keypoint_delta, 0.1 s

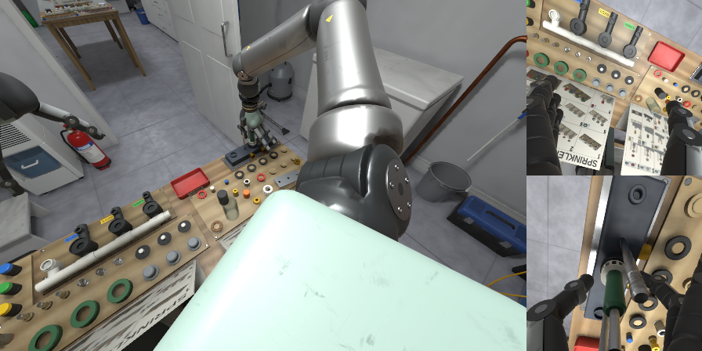R -47 552 633, 0 100 0, 84 0 -54, 50, tips 0 -35 144, 23 100 132, 0 33 146, -23 100 132. L -387 259 250, 0 100 0, 54 0 84, 126, tips 0 76 145, 23 -74 147, 0 -74 147, -23 -74 147. Camera 621, 0 79 62, 100 0 0

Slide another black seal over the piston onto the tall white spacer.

R500469500497501502505501497t500500500i500504496m500500500r500504496 L500500500500500500500500500
